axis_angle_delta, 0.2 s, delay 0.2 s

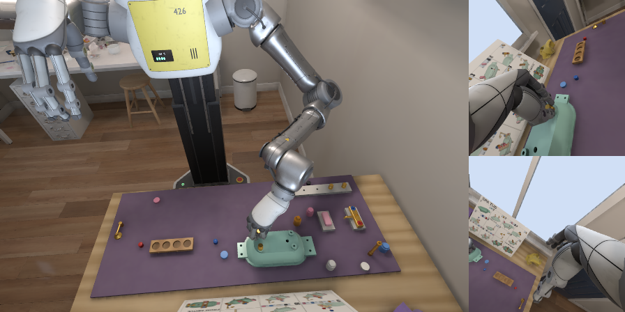R 555 -90 568, 0 0 -100, 100 0 0, 104, tips 9 -10 133, 25 112 135, 7 113 135, -11 113 131. L 609 221 98, 6 -6 -100, -64 76 -8, 5, tips 16 -36 134, 25 -58 135, 7 -59 135, -11 -47 61. Base. Camera 947 163 780, -69 1 -72, 6 100 -5

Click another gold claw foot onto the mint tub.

right position: 0.0 0.0 0.0
left position: 0.0 0.0 -0.6; gripper: 0.0; thumb: -0.4 -0.7 -0.2; index: 0.0 0.1 0.0; middle: 0.0 0.6 -0.3; ring: 0.0 0.1 0.0
base: 0.0 0.0 0.0
